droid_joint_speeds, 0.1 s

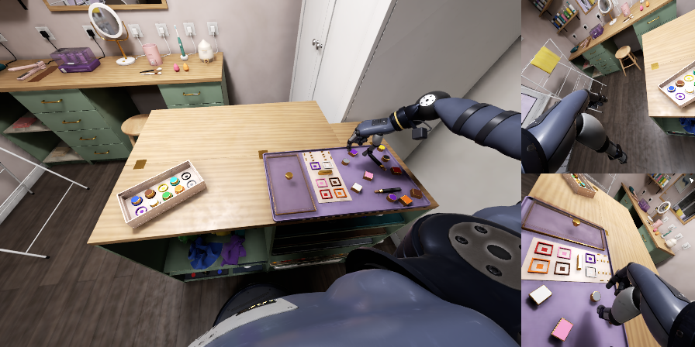R joints 74 97 -85 91 125 -57 -62, 419 -526 87, 1 1 -100, 74 68 1, 22, tips 15 21 124, 15 73 125, 6 43 74, -10 40 66, -22 39 60. L joints 86 96 -48 126 86 -94 44, 381 421 309, 0 0 -100, -97 -26 0, 96, tips 15 12 123, 21 -106 124, 4 -106 125, -13 -107 122, -28 -104 102. Torso joints 690. Camera 120 -28 535, 58 -23 -78, -37 -93 0

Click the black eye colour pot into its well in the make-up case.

[-0.03, -0.11, -0.02, -0.90, 0.27, -0.40, -0.65, 0.77, 0.000, 0.000, 0.000, 0.000, 0.000, 0.000, 0.000, 0.000, 0.000, 0.000, 0.000, 0.000, 0.000, 0.000, 0.000, -0.02, 0.03, -0.02, 0.02, -0.01, 0.04, 0.00, 0.00, 0.000, 0.000, 0.000, 0.000, 0.000, 0.000, 0.000, 0.000, 0.000, 0.000, 0.000, 0.000, 0.000, 0.000, 0.000, 0.009]
